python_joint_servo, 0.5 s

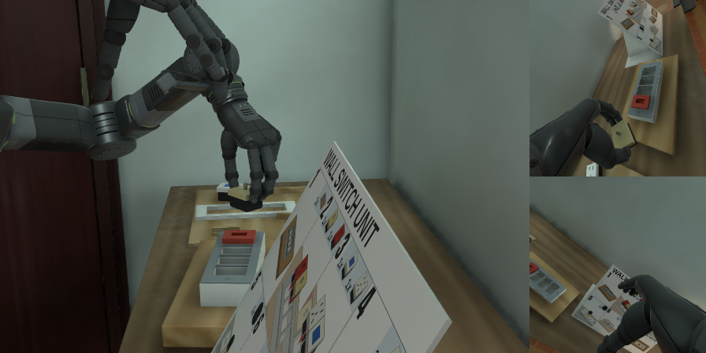R joints 134 45 -76 111 -87 102 -114, 434 -163 333, 0 0 -100, 100 0 0, 96, tips 15 -12 123, 21 106 124, 4 106 125, -13 107 122, -28 104 102. L joints 74 51 -43 103 86 -83 -8, 520 210 119, -1 0 -100, -61 79 1, 42, tips 15 -17 124, 24 -74 126, 6 -74 125, -10 -42 56, -22 -42 51. Torso joints 180. Base. Camera 508 -849 422, 4 97 -26, 100 -5 -3
right.servo_j([2.340, 0.782, -1.322, 1.935, -1.521, 1.786, -1.988])
right.gripper.move(0.096)
right.move_thumb(0.015, -0.012, 0.123)
right.move_index(0.021, 0.106, 0.124)
right.move_middle(0.004, 0.106, 0.125)
right.move_ring(-0.013, 0.107, 0.122)
right.move_little(-0.028, 0.104, 0.102)
left.servo_j([1.300, 0.889, -0.753, 1.797, 1.493, -1.445, -0.146])
left.gripper.move(0.042)
left.move_thumb(0.015, -0.017, 0.124)
left.move_index(0.024, -0.074, 0.126)
left.move_middle(0.006, -0.074, 0.125)
left.move_ring(-0.010, -0.042, 0.056)
left.move_little(-0.022, -0.042, 0.051)
torso.move(0.180)
base.move(0.000, 0.000, 0.000)

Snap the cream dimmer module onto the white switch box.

left.servo_j([1.372, 0.767, -0.847, 1.986, 1.179, -1.536, 0.511])
left.gripper.move(0.028)
left.move_thumb(0.016, -0.032, 0.122)
left.move_index(0.023, -0.067, 0.125)
left.move_middle(0.006, -0.067, 0.123)
left.move_ring(-0.010, -0.042, 0.057)
left.move_little(-0.021, -0.042, 0.051)
